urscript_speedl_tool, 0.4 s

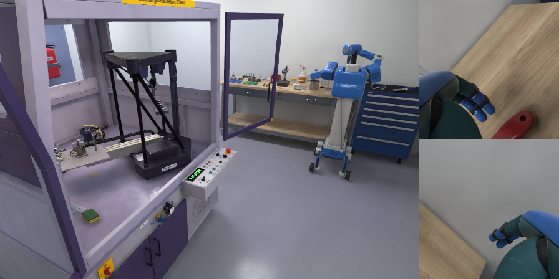R 1834 551 3499, 0 100 0, 46 0 89, 96, tips 15 -12 123, 21 106 124, 4 106 125. L 1723 855 3519, 0 100 -1, -58 -1 -82, 52, tips 15 -13 124, 21 -80 125, 4 -80 125. Base. Camera 1075, 0 43 90, 100 1 0

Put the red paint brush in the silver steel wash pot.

speedl(in_tool([0.000, 0.000, 0.000, 0.00, 0.00, 0.00]), a=5) # right
rq_move(0) # right
set_thumb([0.000, 0.000, 0.000]) # right
set_index([0.000, 0.000, 0.000]) # right
set_middle([0.000, 0.000, 0.000]) # right
speedl(in_tool([0.002, 0.000, 0.053, 0.01, -0.01, 0.03]), a=5) # left
rq_move(118) # left
set_thumb([0.000, 0.000, 0.000]) # left
set_index([0.000, 0.000, 0.000]) # left
set_middle([0.000, 0.000, 0.000]) # left
set_base([0.000, 0.000, 0.000])
